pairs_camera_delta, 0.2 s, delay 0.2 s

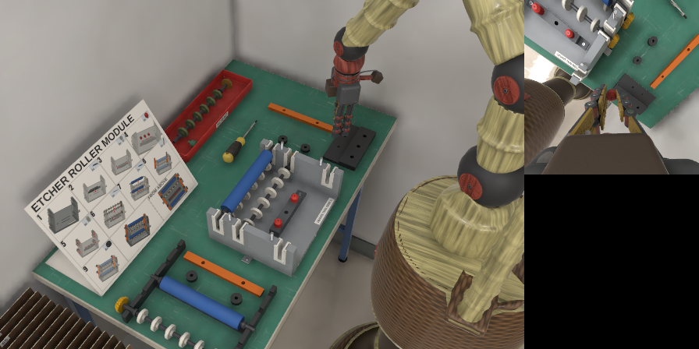R 209 -130 1502, 0 64 77, -19 -76 63, 19. Base. Camera 1232, 0 -65 -76

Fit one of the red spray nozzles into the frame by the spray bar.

position x=-48 y=+41 z=-42 rotation rx=-0.7 ry=-4.8 rz=-5.7 grip=-9 | base forward=+0 left=+0 turn_left=+0.0
